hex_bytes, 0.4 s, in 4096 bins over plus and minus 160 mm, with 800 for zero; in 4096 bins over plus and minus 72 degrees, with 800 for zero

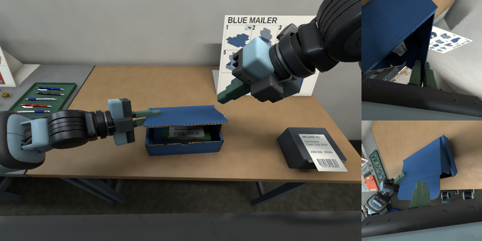R 97 232 246, -50 82 26, 84 54 -6, 0. L -70 335 278, 86 28 43, -1 -82 57, 7. Base. Head -1 52. Camera 1316, 0 79 61, 100 0 0

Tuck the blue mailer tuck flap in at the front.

6B94929C67138366FDFFF800800800800800800F4B800800800800800
